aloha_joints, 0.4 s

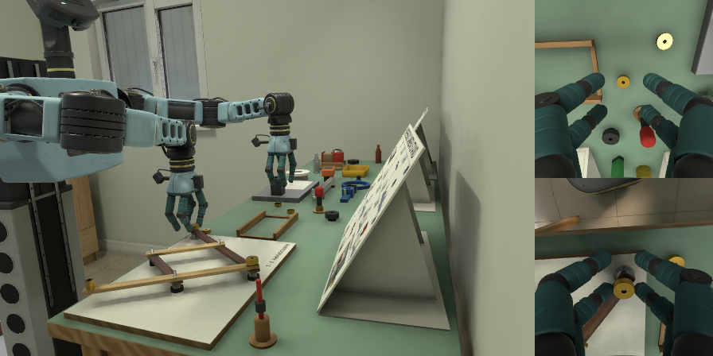R joints 86 18 -99 113 -97 82 -162, 343 7 37, 0 0 -100, 23 97 0, 21, tips 19 -19 131, 19 18 131, -19 19 131, -19 -19 131. L joints 78 47 -74 85 -99 96 114, 536 261 91, -1 0 -100, 21 98 0, 36, tips 19 26 131, 19 -26 131, -19 -26 131, -19 26 131. Torso joints 630. Base. Camera 743 -838 326, -22 96 -20, 98 21 -5
[1.354, 0.820, -1.300, 1.484, -1.727, 1.670, 1.993, 0.32, 0.019, 0.026, 0.131, 0.019, -0.026, 0.131, -0.019, -0.026, 0.131, -0.019, 0.026, 0.131, 1.505, 0.322, -1.727, 1.967, -1.702, 1.430, -2.825, 0.19, 0.019, -0.019, 0.131, 0.019, 0.018, 0.131, -0.019, 0.019, 0.131, -0.019, -0.019, 0.131, 0.630, 0.000, 0.000, 0.000]

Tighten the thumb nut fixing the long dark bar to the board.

[1.354, 0.820, -1.300, 1.483, -1.727, 1.670, 1.993, 0.32, 0.019, 0.026, 0.131, 0.019, -0.025, 0.131, -0.019, -0.025, 0.131, -0.019, 0.026, 0.132, 1.505, 0.322, -1.727, 1.967, -1.702, 1.430, -2.825, 0.07, 0.019, -0.012, 0.131, 0.019, 0.012, 0.131, -0.019, 0.021, 0.131, -0.019, -0.021, 0.131, 0.630, 0.000, 0.000, 0.000]
